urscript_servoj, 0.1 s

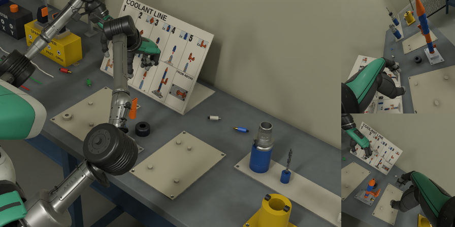R joints 138 7 -87 65 -81 79 -136, 545 102 356, -2 10 -99, 94 35 1, 44, tips 15 17 125, 23 76 126, 6 76 125, -10 41 66, -21 39 59. L joints 98 47 -40 51 87 -102 -50, 610 395 215, 0 0 -100, -58 82 0, 43, tips 15 -18 125, 24 -76 126, 6 -75 125, -10 -40 66, -22 -39 60. Torso joints 179. Camera -70 -1083 1249, 41 67 -62, 86 -50 3
servoj([2.4135, 0.1264, -1.5170, 1.1324, -1.4116, 1.3873, -2.3710]) # right
rq_move(139) # right
set_thumb([0.015, 0.017, 0.125]) # right
set_index([0.023, 0.076, 0.126]) # right
set_middle([0.006, 0.076, 0.125]) # right
set_ring([-0.010, 0.041, 0.066]) # right
set_little([-0.021, 0.039, 0.059]) # right
servoj([1.7109, 0.8230, -0.6958, 0.8839, 1.5179, -1.7757, -0.8787]) # left
rq_move(142) # left
set_thumb([0.015, -0.018, 0.125]) # left
set_index([0.024, -0.076, 0.126]) # left
set_middle([0.006, -0.075, 0.125]) # left
set_ring([-0.010, -0.040, 0.066]) # left
set_little([-0.022, -0.039, 0.060]) # left
set_torso([0.179])

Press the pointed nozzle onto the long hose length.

servoj([2.4189, 0.2232, -1.5286, 1.2119, -1.4230, 1.4188, -2.3837]) # right
set_ring([-0.010, 0.040, 0.065]) # right
servoj([1.7110, 0.8231, -0.6960, 0.8847, 1.5175, -1.7757, -0.8783]) # left
set_thumb([0.015, -0.018, 0.124]) # left
set_index([0.023, -0.076, 0.126]) # left
